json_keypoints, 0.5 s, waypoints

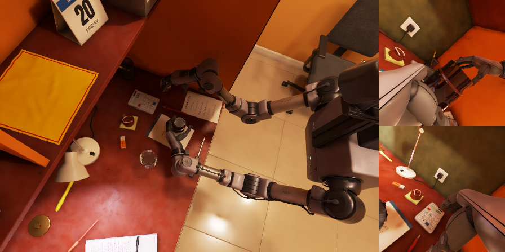R 670 -212 173, 15 8 -98, 99 5 16, 89, tips 15 -5 124, 25 98 126, 5 99 125, -15 98 122, -38 93 108. L 605 -84 110, -31 -95 -7, -95 31 -4, 70, tips 15 -2 124, 24 -88 125, 5 -85 125, -14 -85 122, -37 -91 108. Base. Camera 626 386 1125, -6 -41 -91, -98 -17 14
{"right": {"points": [651.8, -221.8, 291.3, 616.4, -214.5, 164.6, 723.6, -209.0, 181.6], "thumb": [14.9, -5.3, 124.4], "index": [25.2, 97.9, 125.6], "middle": [5.0, 98.9, 125.5], "ring": [-15.4, 98.1, 121.6], "little": [-37.7, 92.8, 107.6]}, "left": {"points": [641.4, 29.8, 117.6, 562.2, -70.4, 108.0, 647.4, -98.0, 111.3], "thumb": [15.2, -1.6, 124.0], "index": [24.2, -87.9, 125.1], "middle": [5.0, -84.7, 125.1], "ring": [-14.2, -85.3, 121.8], "little": [-37.2, -90.7, 108.5]}, "base": [0.0, 0.0, 0.000]}

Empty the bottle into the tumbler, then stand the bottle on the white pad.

{"right": {"points": [651.7, -221.7, 291.2, 616.2, -214.4, 164.5, 723.5, -208.9, 181.4], "thumb": [15.0, -5.3, 124.4], "index": [25.4, 97.9, 125.5], "middle": [5.0, 99.4, 125.5], "ring": [-15.6, 98.3, 121.6], "little": [-38.5, 96.0, 105.9]}, "left": {"points": [641.3, 29.8, 117.7, 549.6, -66.4, 107.7, 659.8, -102.1, 112.0], "thumb": [15.0, 12.5, 123.0], "index": [25.8, -102.9, 125.6], "middle": [5.0, -106.7, 125.4], "ring": [-16.3, -105.4, 121.9], "little": [-40.2, -101.8, 102.8]}}
